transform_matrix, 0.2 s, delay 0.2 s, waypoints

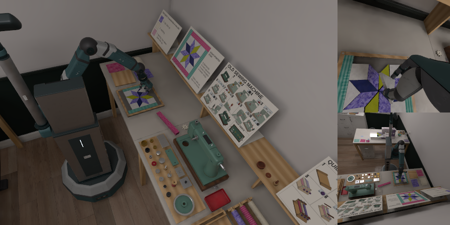R 105 -514 114, 36 28 -89, -46 -77 -43, 19, tips 15 22 124, 15 68 126, 7 44 68. Base. Camera -1062 -158 1247, 59 -30 -75, -38 -92 7
matrix: 0.811 -0.463 0.357 0.105 -0.567 -0.774 0.283 -0.514 0.145 -0.431 -0.890 0.114; gripper: 0.019; thumb: 0.015 0.022 0.124; index: 0.015 0.068 0.126; middle: 0.007 0.044 0.068
base: 0.000 0.000 0.000

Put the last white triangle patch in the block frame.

matrix: 0.620 -0.625 0.475 0.108 -0.778 -0.568 0.268 -0.522 0.102 -0.535 -0.838 0.111; gripper: 0.005; thumb: 0.015 0.028 0.124; index: 0.016 0.062 0.125; middle: 0.007 0.044 0.069
base: 0.000 0.000 -0.001
